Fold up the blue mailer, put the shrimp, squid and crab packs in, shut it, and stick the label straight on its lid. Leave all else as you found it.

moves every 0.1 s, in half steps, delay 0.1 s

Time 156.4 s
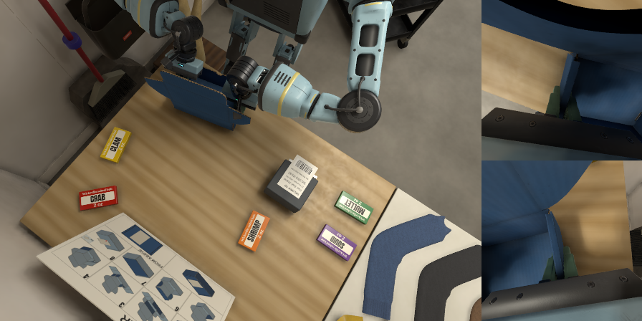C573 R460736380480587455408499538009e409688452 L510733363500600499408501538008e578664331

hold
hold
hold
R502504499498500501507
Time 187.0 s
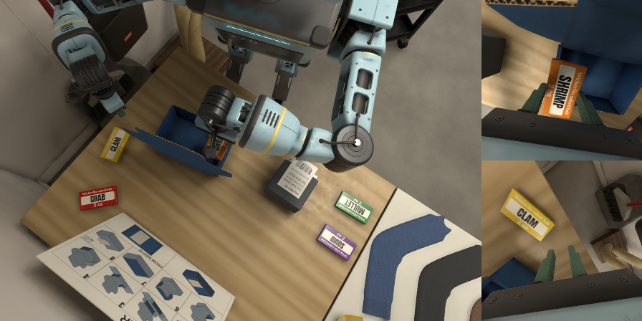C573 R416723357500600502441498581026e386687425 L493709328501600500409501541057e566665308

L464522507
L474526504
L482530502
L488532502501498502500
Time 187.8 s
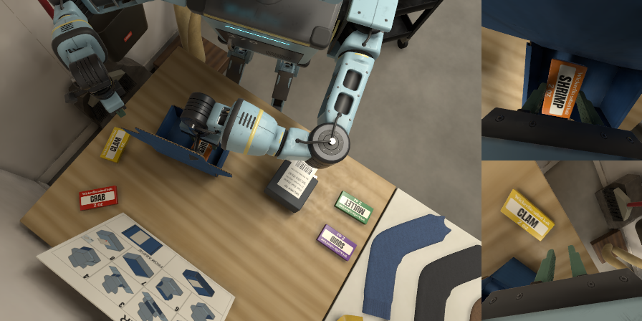C573 R416723357500600502441498581026e386687425 L483724330500600500408500540057e558673311

L499554498
L499542498
L500528500
L501522502
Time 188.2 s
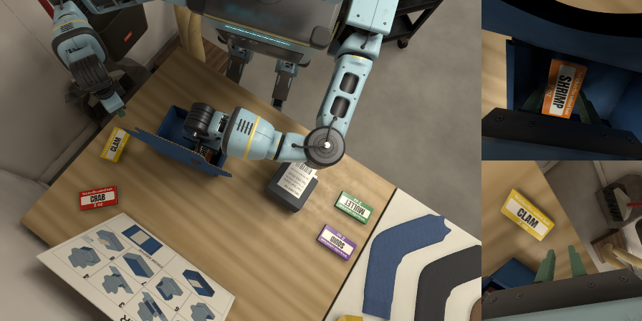C573 R416723357500600502441498581026e386687425 L483734330500600500408500540057e558678312

L501522502
hold
hold
L500500500
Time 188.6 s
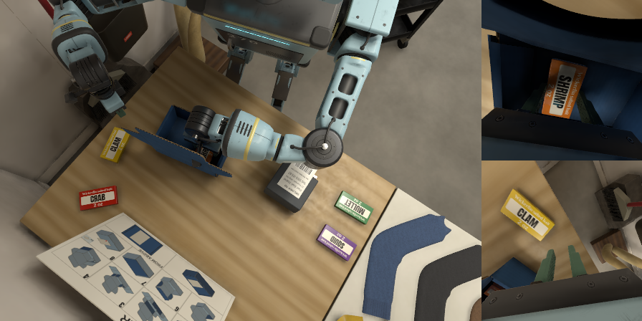C573 R416723357500600502441498581026e386687425 L483738330500600500408500540057e558680313

hold
L500500500500500500515
hold
hold
hold
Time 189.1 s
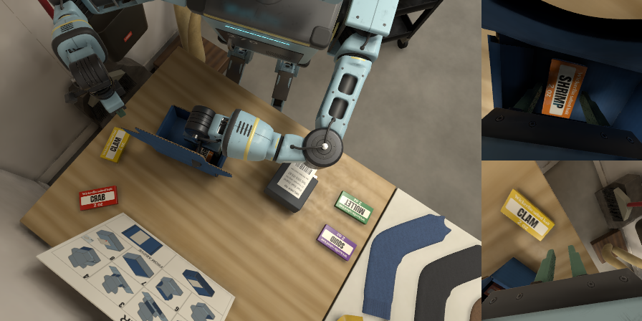C573 R416723357500600502441498581026e386687425 L483738330500600500408500540072e558680313

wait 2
L500468500
L502434499
L502418499
L504418499
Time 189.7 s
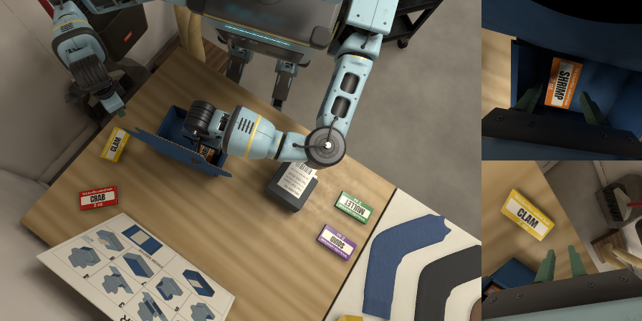C573 R416723357500600502441498581026e386687425 L483729330500600500408500540072e558677312

L518418498
L539420496
L563438488
L584460480
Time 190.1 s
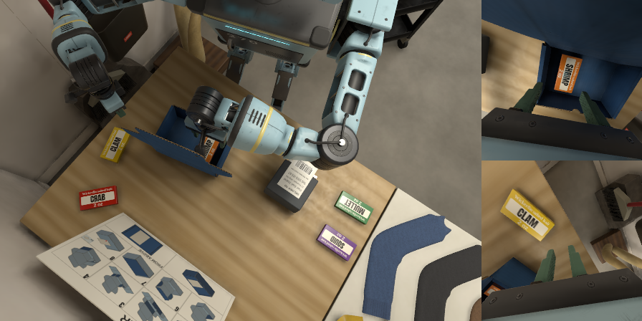C573 R416723357500600502441499581026e386687425 L489711329499600500408500540072e561668310

L592476471499494498500e591486482
L592484467499488498500
L590490461502478499500
L591496456502470499500
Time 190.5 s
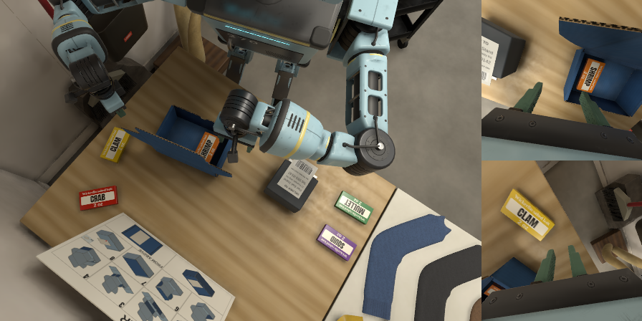C573 R416723357500600502441499581026e386687425 L508706323500600499406500534072e580665306

L590498453499466498500
L587498449499464498500
L584500446502464499500
L581502445502464499500e586496521
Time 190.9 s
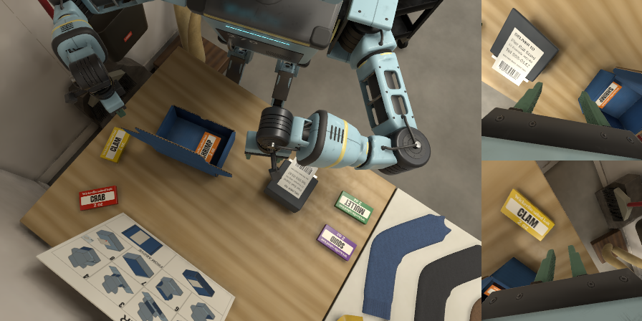C573 R416723357500600502441499581026e386687425 L528705312500600500400500509072e601666307

L578504442500466500500
L577504440499466498500
L576506436499464498500
L576506434500464500500
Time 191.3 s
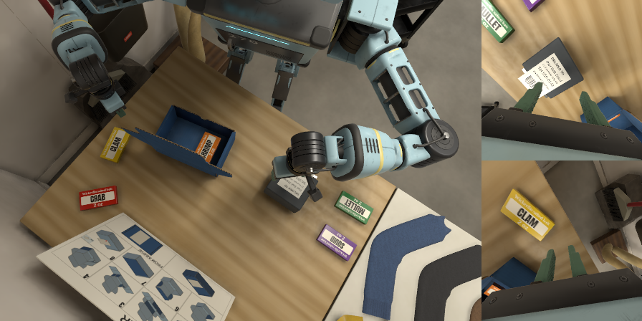C573 R416723357500600502441499581026e386687425 L545706300500600500402500482072e618666312

L575508432500464500500
L573510433499466498500
L571512431499466498500e533496519
L569516428498464501500
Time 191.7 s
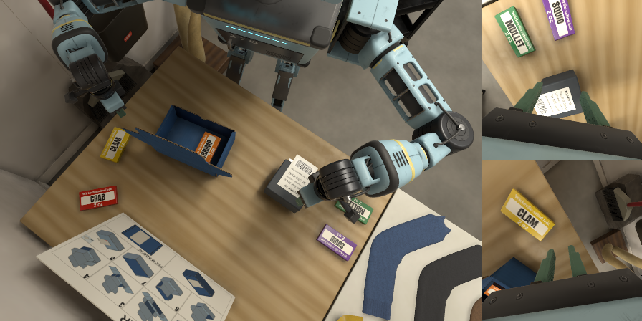C573 R416723357500600502441498581026e386687425 L563709283500600501411501454072e630667318

L567520426498464501500
L562524426499466498500
L559532427499466498500
L554542431498466501500
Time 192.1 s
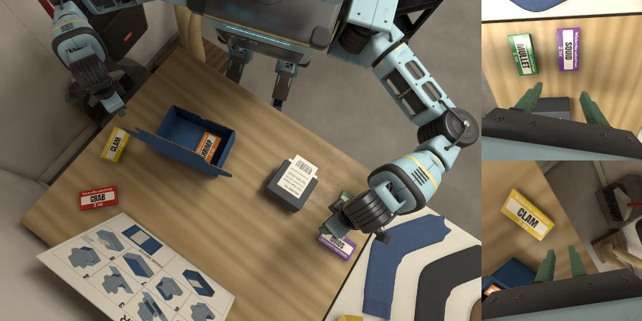C573 R416723357500600502441498581026e386687425 L576713269500600501424501435072e633667320

L543552442498468501500
L530558457499472498500
L516556476499482498500e492512496
L505546490
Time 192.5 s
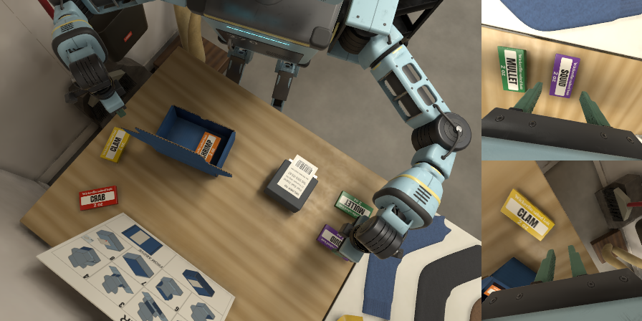C573 R416723357500600502441498581026e386687425 L584724258500600501441501419072e631671319

L501524497
hold
hold
hold
L500518500
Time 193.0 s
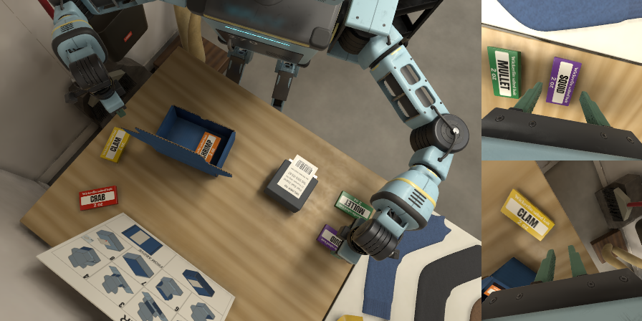C573 R416723357500600502441498581026e386687425 L585729257501600500442500419072e631673319

L501538502
L501548502
L500544500
L500528500
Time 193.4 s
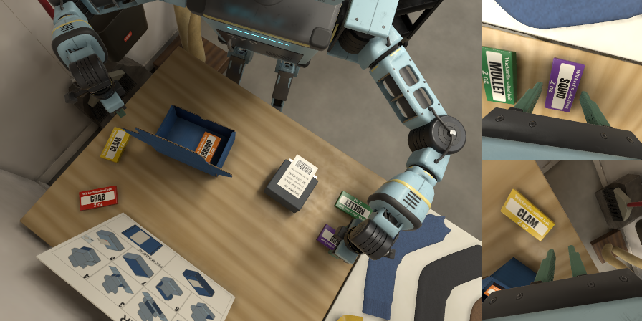C573 R416723357500600502441498581026e386687425 L585736258501600500442501419072e630676319

hold
hold
hold
L500500500500500500495
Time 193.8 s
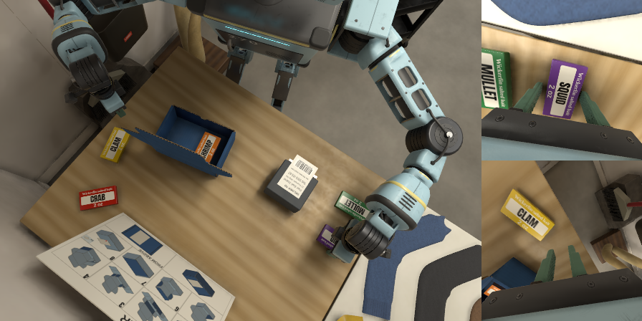C573 R416723357500600502441498581026e386687425 L585739258501600500442500419072e630677319

hold
L500500500500500500495
hold
L500500500500500500495
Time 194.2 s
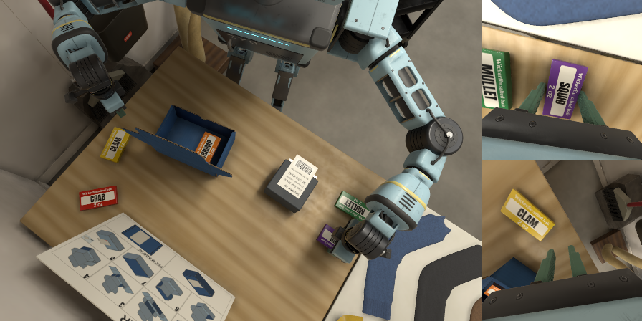C573 R416723357500600502441498581026e386687425 L585739258501600500442500419062e630677319

hold
L500500500500500500495
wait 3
L501478502
L499454503
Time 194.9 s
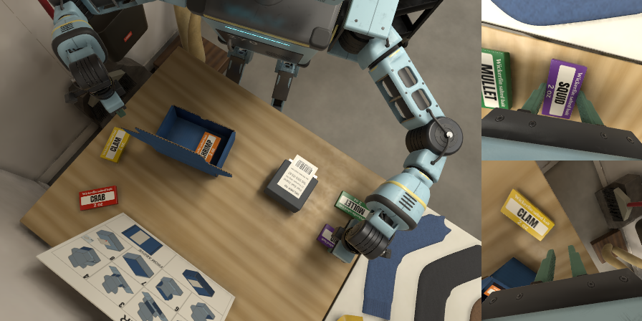C573 R416723357500600502441498581026e386687425 L585739258501600500442501419057e630677319

L494432508
L490422516500506500500
L484422528500518500500e512466505
L475430541500530500500
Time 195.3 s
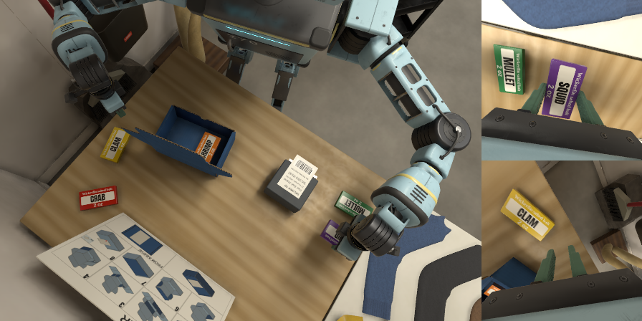C573 R416723357500600502441498581026e386687425 L584724260500600499439500421057e632672320

L466442551502536499500
L459454557503538501500
L454464561501538502500
L452472566500536500500
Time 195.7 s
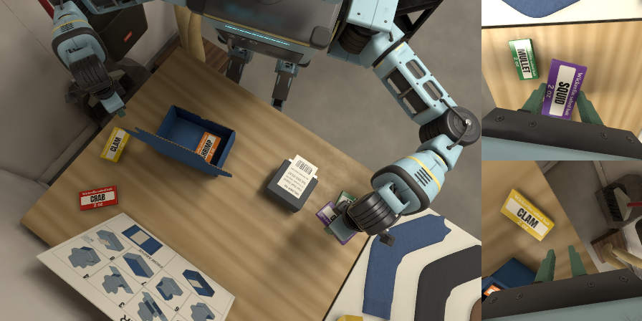C573 R416723357500600502441498581026e386687425 L576712271500600500420500440057e634667321

L447480565502536499500
L443484564502538499500
L440490563502538499500e479492486
L440492561500536500500
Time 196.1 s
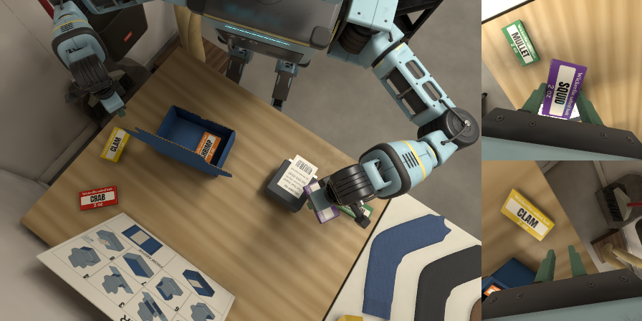C573 R416723357500600502441498581026e386687425 L562707287500600500405500468057e631666319

L439494559500536500500
L439496559503538501500
L437496558503538501500
L432496555500536500500
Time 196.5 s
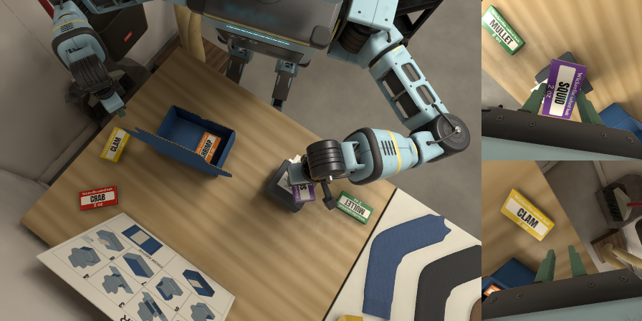C573 R416723357500600502441498581026e386687425 L550706298500600500400500492057e626666316

L431496553500536500500e439494473
L430496551500538500500
L432496549500538500500
L429496548500536500500
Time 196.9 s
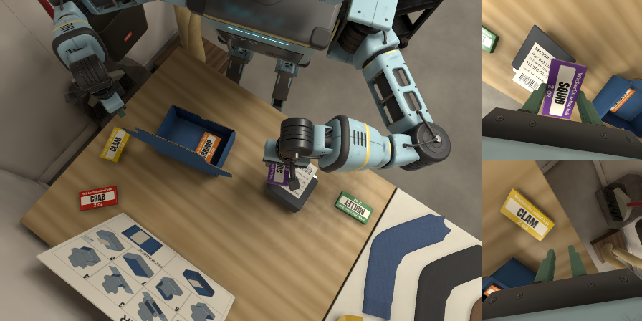C573 R416723357500600502441498581026e386687425 L535706310501600500402501520057e613666310

L428498546501530502500
L426498544501522502500
L425498543500512500500
L423500541e415492496
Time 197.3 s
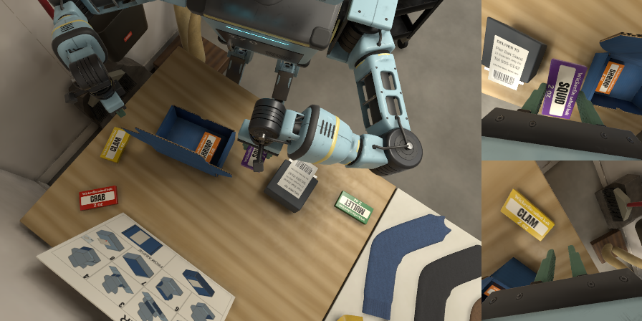C573 R416723357500600502441498581026e386687425 L519705320500600500408500539057e596666306

L422502539
L424500537
L423502535
L422502531
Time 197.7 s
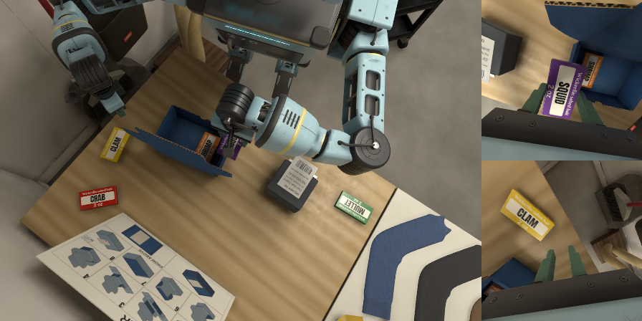C573 R416723357500600502441498581026e386687425 L500706329501600500408501540057e573665307

L419502530
L418504526
L419508523e424494526
L418512520
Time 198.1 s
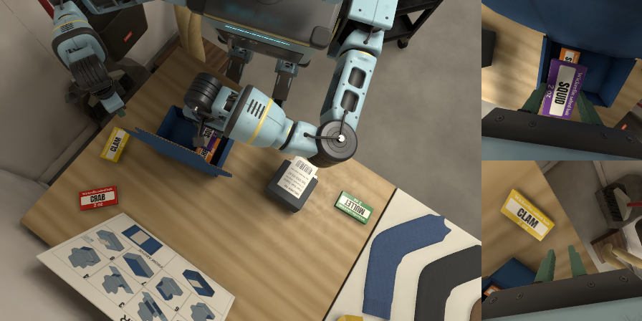C573 R416723357500600502441498581026e386687425 L485706334501600500408501540057e559665310

L419522515
L426534511501500502500
L445554505
L466570500
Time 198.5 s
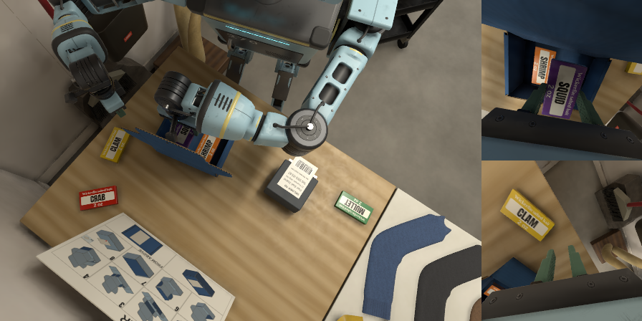C573 R416723357500600502441498581026e386687425 L468712337501600500408501540057e544666317

L485570499e492530509
L496562499
L500558500
L500556500
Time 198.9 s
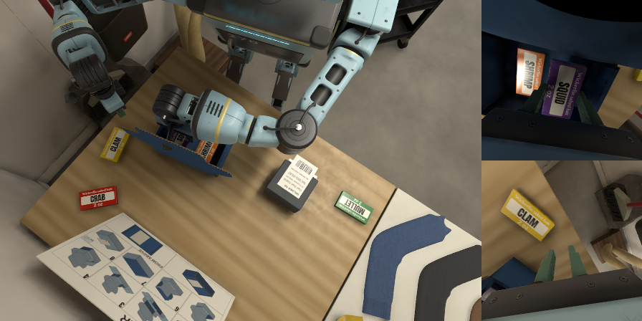C573 R416723357500600502441498581026e386687425 L465728337500600500408500540057e540674320

L499542498
L500530500
L501524502
L501520502
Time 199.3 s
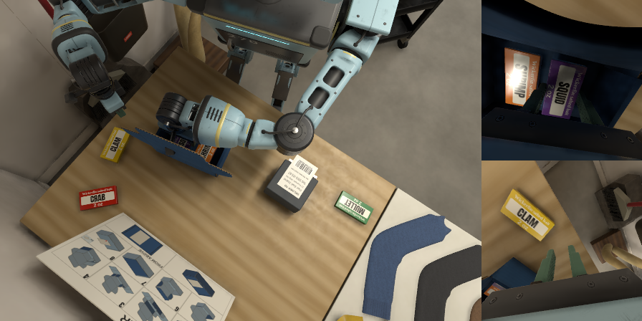C573 R416723357500600502441498581026e386687425 L465736337500600500408500540057e540678321

L500512500
hold
hold
hold
L500500500500500500514
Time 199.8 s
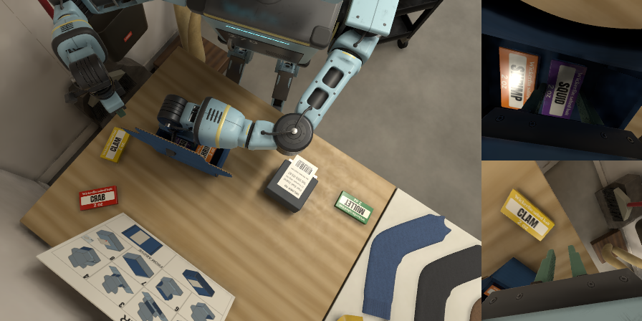C573 R416723357500600502441498581026e386687425 L465738337500600500408500540057e541679321

L500500500500500500510
hold
hold
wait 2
R488498487500502500540e498494492 L502466499
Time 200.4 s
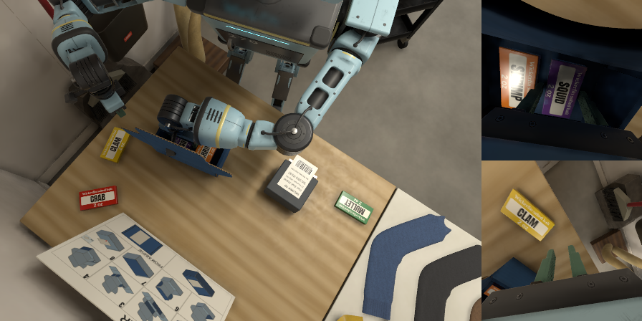C573 R416723357500600502441498581026e386687425 L465738337500600500408500540067e541679321

R475496474500506500540 L501432497
R465496461500510500540e500498475 L499420498e498452492
R457496451500512500530e500494466 L502420499
R457494444500512500500e502494460 L512416498
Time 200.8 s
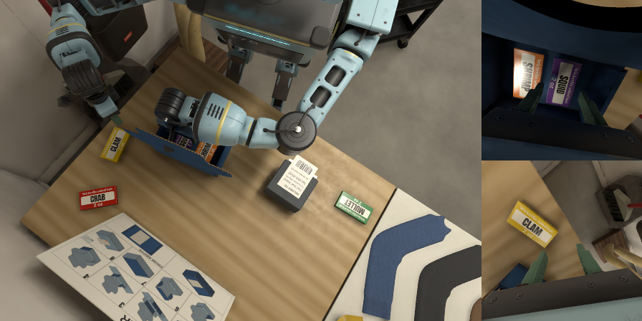C573 R410723350500600502445498584071e386686420 L465724337500600500408500540067e541670320

R460494441498512501500 L528414495
R465494438498512501500e507494450 L553426489
R470496438501510502500 L577446484
R473496435501512502500 L590462478500502500500
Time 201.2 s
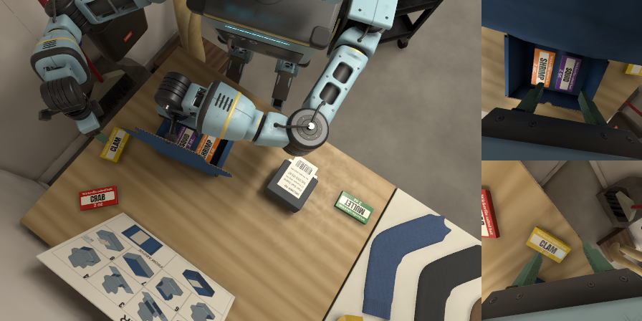C573 R403722339501600502452499588079e387685412 L471709336500600500408500540067e546664316

R477500434498512501500e515498443 L591476477500504500500
R481500433498512501500e513484443 L592486471501514497500e589490470
R486498431498512501500 L594490466501526497500e595472476
R492500429499512503500 L593492462499532498500
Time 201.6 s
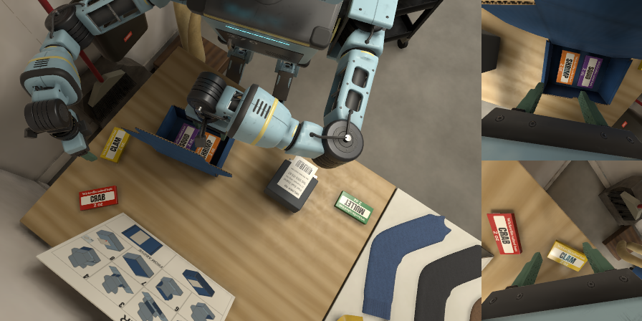C573 R397721325501600502460498592079e390684399 L491702331499600500410500544067e564662309

R496504428499510503500 L592492460500532500500
R499508431500510500500 L591496456502532499500e598502492
R504508432500512500500e534492437 L590494455502532499500
R508514432498512501500 L587496451499532498500
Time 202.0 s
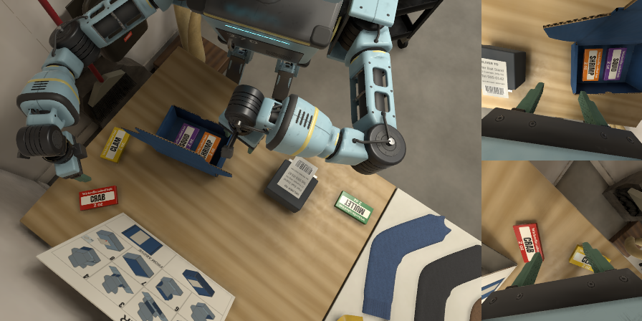C573 R396722310501600502468498595079e397683385 L511701322499600500424500565067e586659306

R512514433498512501500 L582496449499532498500
R518526444501510502500 L576500449499528498500
R521526453499510503500 L565498452500526500500
R521526466498508501500 L550498459500522500500
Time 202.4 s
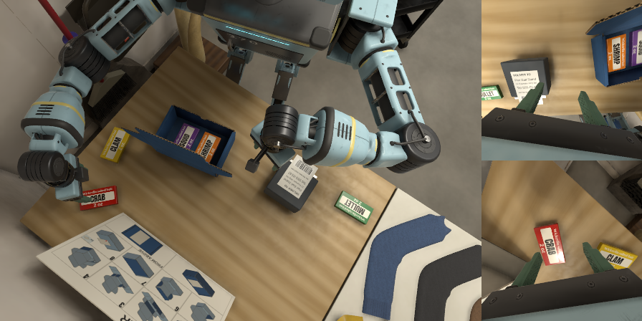C573 R399725296501600502476498597079e406681371 L529700312500600500440500580067e605661308

R517520480498506501500 L534500468499516498500
R509512489 L517500482
L506500494
L502500499500500500500
